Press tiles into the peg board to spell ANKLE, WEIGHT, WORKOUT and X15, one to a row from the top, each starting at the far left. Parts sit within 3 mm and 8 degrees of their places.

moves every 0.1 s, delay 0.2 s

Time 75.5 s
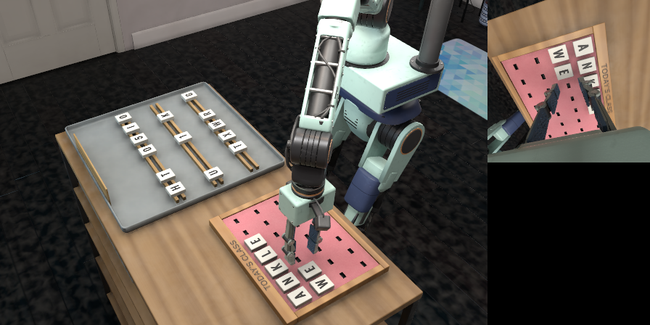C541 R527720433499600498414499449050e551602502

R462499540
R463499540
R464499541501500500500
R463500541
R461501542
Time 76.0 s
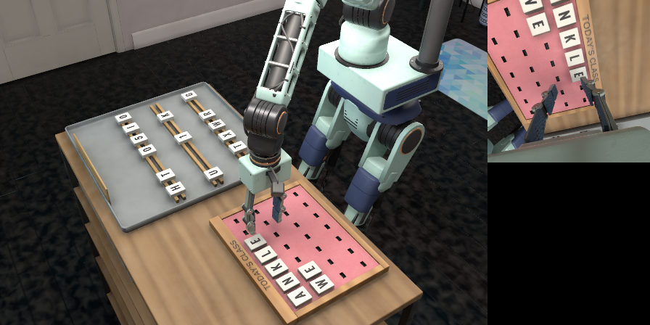C541 R508720455500600498414499449058e542594513

R461501541
R463500541
R463499542
R464498542
R464499540
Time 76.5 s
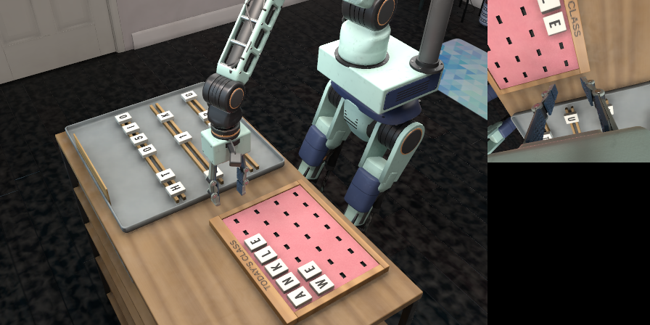C541 R487720478500600499414499449058e531590526

R464500539
R464501539
R464501541e485504518
R464501541
R464500539
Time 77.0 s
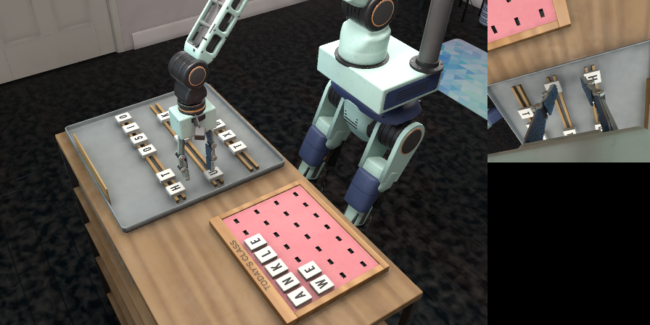C541 R468719500500600499414499449058e522591538

R462501541
R463501542
R464501540
R463500540
R463500540
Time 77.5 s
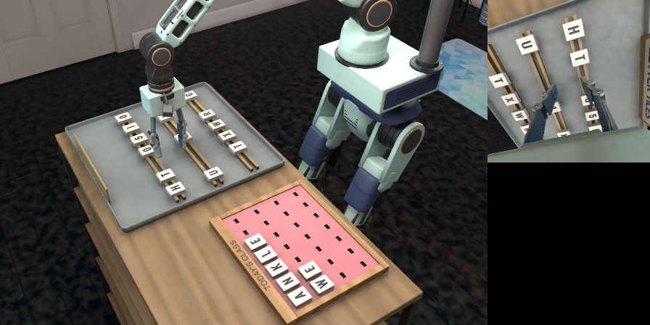C541 R448720523500600499414500449058e513595550

R463500539
R462500540
R463501540
R468503535
R473506529
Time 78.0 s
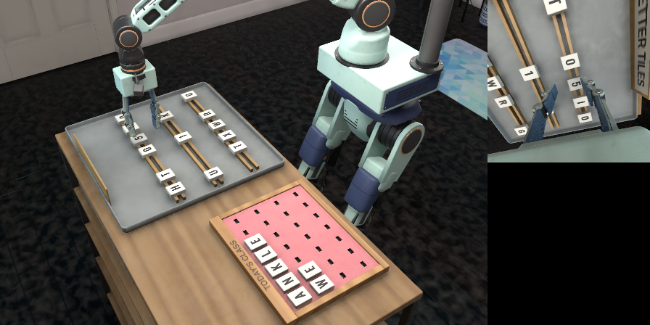C541 R428720545500600499414500449058e504605561

R481508519
R488508511
R495505503
R498502501
hold
